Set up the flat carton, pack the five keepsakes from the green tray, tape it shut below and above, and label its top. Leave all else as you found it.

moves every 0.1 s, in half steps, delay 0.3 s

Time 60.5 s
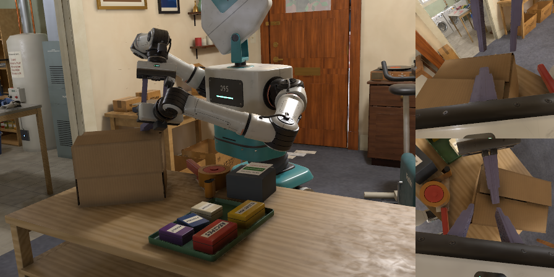C514 R460569621490592463403482481052e438514715 L444576611454545577589521540000e547574561

R568608525544490499500
R543618528540494496500
R526618530536498496500
R516594523527500496500e508544454
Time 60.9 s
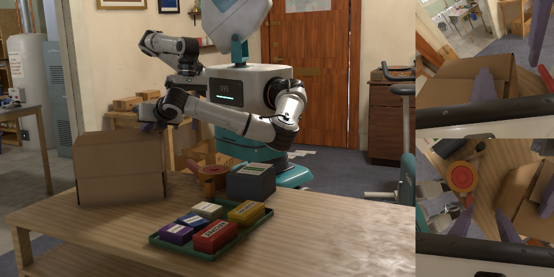C514 R479585625490599491407488467052e446513698 L444576611454545577589521540000e547574561

R511566517518500496500e507530470
R504534507e502518486
hold
R499500498
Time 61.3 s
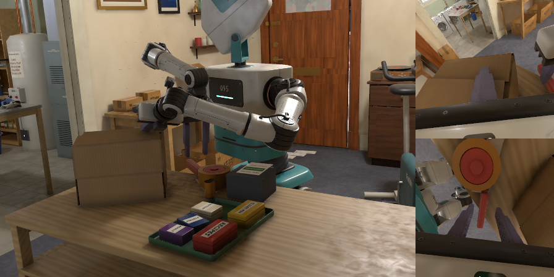C514 R486609631493598517407500464052e451526681 L444576611454545577589521541000e547574561

hold
R497506499
R497526504
R495546509503498501500
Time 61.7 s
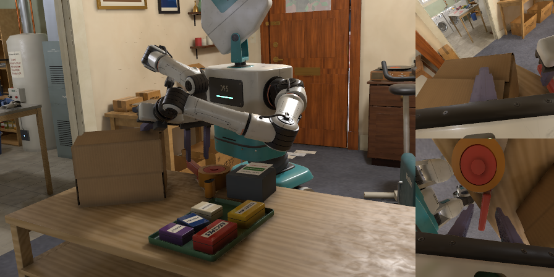C514 R486610632493598518407500464052e450526681 L444576611454545577589521541000e547574561

R494554510
R495554507
R495546507
R496536506
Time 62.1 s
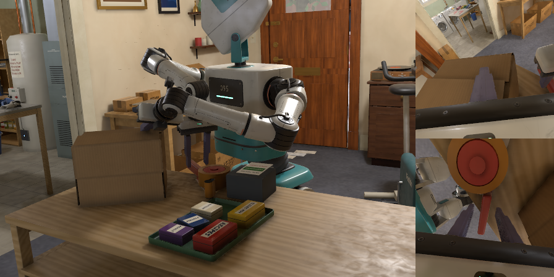C514 R485617633493598518407500463052e450529680 L444576611454545577589521541000e547574561

R497520504
hold
hold
R499500498500500500460
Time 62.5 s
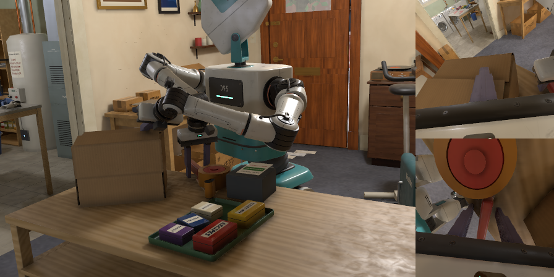C514 R485626635493598519407500463052e448533679 L444576611454545577589521540000e547574561

R499502498500500500460
R497502499500500500460
R497500499500500500460
hold
R499500498
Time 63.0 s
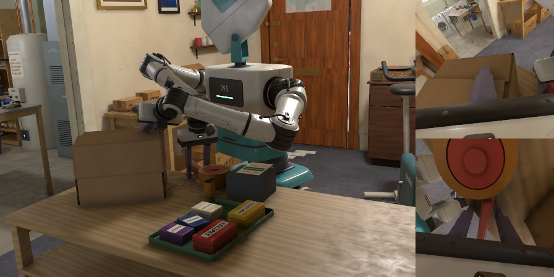C514 R485626635492598518407500463029e448534679 L444576611454545577589521540000e547574561

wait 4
R498470501499500498500
R496436506497500499500
R491408522489502496500
R484392544481504494500
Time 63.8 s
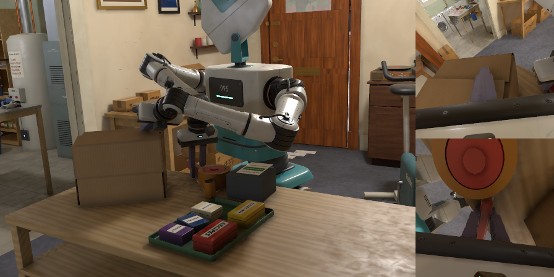C514 R485626635492598519407500463022e448532680 L444576611454545577589521540000e547574561

R479386553477506494500e458434619
R478386555479508493500e466444626
R475384553478508491500e470462630
R470384548476510492500e476476632
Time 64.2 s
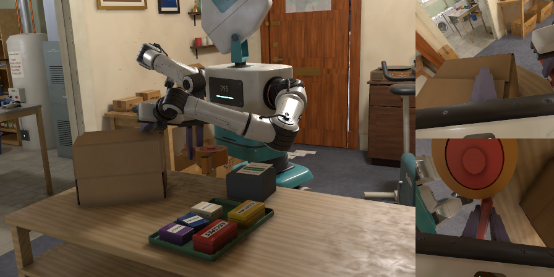C514 R482604642494599508407498464022e441519699 L444576611454545577589521540000e547574561

R461382539471516490500e483490633
R450382525467524487500e487504629
R436386509463534485500e491516618
R425394492460542482500e496524600
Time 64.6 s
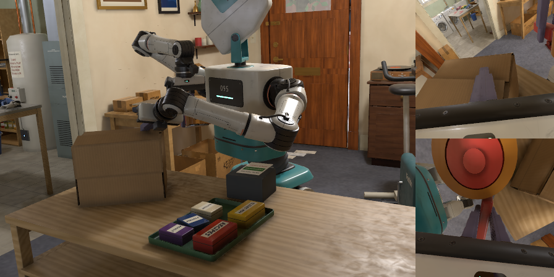C514 R477582653499600493405497470022e437513720 L444576611454545577589521540000e547574561

R421406481460544477500e497528580
R422418469464544476500e498528559
R423436457466546472500e496526538
R426452449466546468500e493526526
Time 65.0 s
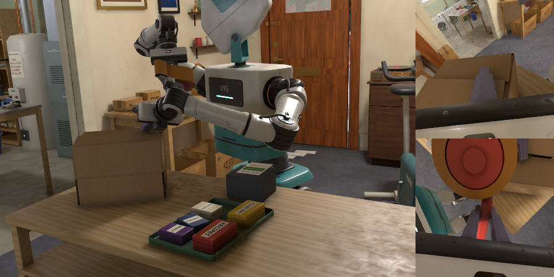C514 R464557656504594465400502495022e435516746 L444576611454545577589521540000e547574561

R427460447467544465500e491526518
R429462446469542464500e492522511
R431466445472540460500e491520504
R433470446473536458500e488520499
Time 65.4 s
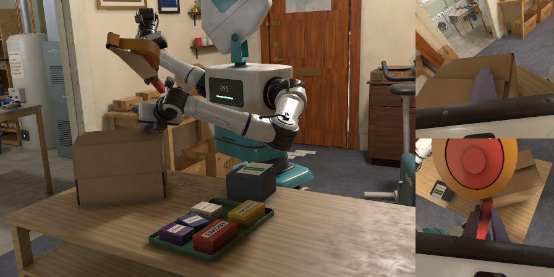C514 R445541647507578438410531529022e434523756 L444576611454545577589521540000e547574561

R438474446474534455500
R440476447474532452500
R443478448477528449500
R445480447477526449500
